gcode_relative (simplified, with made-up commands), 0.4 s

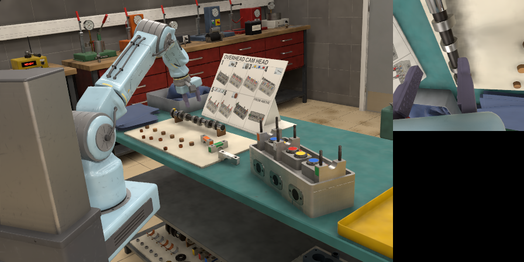R 754 43 123, 17 -10 -98, -85 50 -20, 48. Base. Camera -688 -627 535, 87 39 -32, 38 -92 -9

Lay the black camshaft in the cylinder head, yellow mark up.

G91 G1 X11.1 Y8.1 Z-30.5 A-0.1 B0.2 C0.5 S48.4
